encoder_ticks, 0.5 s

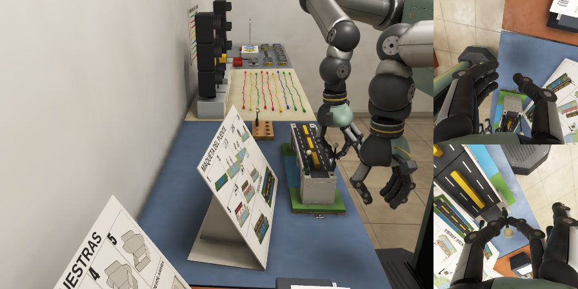R joints 105 -8 -105 93 -67 18 47, 401 138 178, -8 5 -100, -83 56 10, 0, tips 0 -9 145, 23 84 142, 0 9 147, -23 84 142. L joints 130 72 -131 123 -84 10 -43, 391 392 202, -6 0 -100, 100 0 -6, 25, tips 0 22 145, 23 -21 147, 0 -21 147, -23 -21 147. Torso joints 719. Base. Camera 735 1024 636, -1 -90 -43, -100 3 -3
3244,1958,850,3109,1280,2249,2577,0,0,-9,145,23,84,142,0,9,147,-23,84,142,3525,2871,558,3452,1091,2166,1558,25,0,22,145,23,-21,147,0,-21,147,-23,-21,147,719,0,0,2048

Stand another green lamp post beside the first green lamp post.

3241,1949,843,3099,1279,2246,2575,0,0,-4,143,23,84,142,0,1,144,-23,83,142,3525,2871,558,3452,1091,2166,1558,26,0,23,145,23,-21,147,0,-21,147,-23,-21,147,719,0,0,2048
